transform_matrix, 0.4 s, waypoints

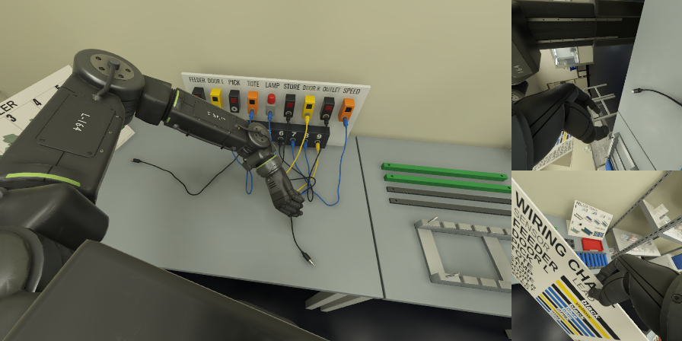R 288 -726 1404, -16 11 -98, 83 -52 -19, 0, tips 12 33 104, 17 43 105, 3 43 104, -11 40 102, -23 41 91. L 403 10 1018, 20 -75 -63, 97 26 0, 14, tips 12 -21 104, 13 -58 105, 5 -36 62, -9 -34 55, -18 -33 50. Base. Head 20 54. Camera 122 22 1534, 55 20 -81, 35 -94 0
right matrix: 0.530 0.833 -0.159 0.288 0.848 -0.519 0.108 -0.726 0.007 -0.192 -0.981 1.404; gripper: 0.000; thumb: 0.012 0.033 0.104; index: 0.017 0.043 0.105; middle: 0.003 0.043 0.104; ring: -0.011 0.040 0.102; little: -0.023 0.041 0.091
left matrix: -0.162 0.967 0.198 0.403 0.612 0.256 -0.748 0.010 -0.774 0.001 -0.633 1.018; gripper: 0.014; thumb: 0.012 -0.021 0.104; index: 0.013 -0.058 0.105; middle: 0.005 -0.036 0.062; ring: -0.009 -0.034 0.055; little: -0.018 -0.033 0.050
base: 0.000 0.000 0.000
head: 0.353 0.948

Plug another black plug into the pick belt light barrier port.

right matrix: 0.530 0.833 -0.158 0.288 0.848 -0.519 0.107 -0.726 0.007 -0.191 -0.982 1.404; thumb: 0.011 0.063 0.087; index: 0.016 0.021 0.091; middle: 0.004 0.039 0.101; ring: -0.009 0.034 0.099; little: -0.023 0.040 0.091
left matrix: -0.152 0.974 0.169 0.399 0.651 0.227 -0.724 0.017 -0.744 -0.001 -0.669 1.014; gripper: 0.013; index: 0.013 -0.057 0.105; little: -0.017 -0.033 0.050
